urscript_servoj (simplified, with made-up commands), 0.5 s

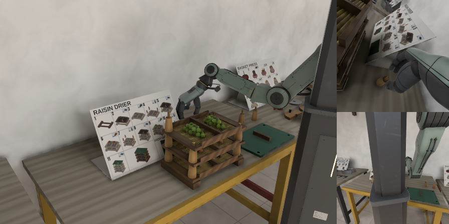R joints -78 29 76 28 -80 -49, 110 638 113, 0 0 -100, -62 78 0, 38, tips 19 27 148, 31 84 149, 8 85 150, -13 48 79. Torso joints 679. Base. Camera -1239 168 782, 84 36 -41, 40 -92 1
servoj([-1.3550, 0.4980, 1.3221, 0.4925, -1.4016, -0.8632])
rq_move(171)
set_thumb([0.019, 0.027, 0.148])
set_index([0.031, 0.084, 0.149])
set_middle([0.008, 0.085, 0.150])
set_ring([-0.013, 0.048, 0.079])
set_torso([0.679])
set_base([0.000, 0.000, 0.0000])

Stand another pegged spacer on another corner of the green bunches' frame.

servoj([-1.3551, 0.4867, 1.2549, 0.4996, -1.3292, -0.9027])
set_ring([-0.013, 0.048, 0.080])
set_base([0.000, 0.000, 0.0003])
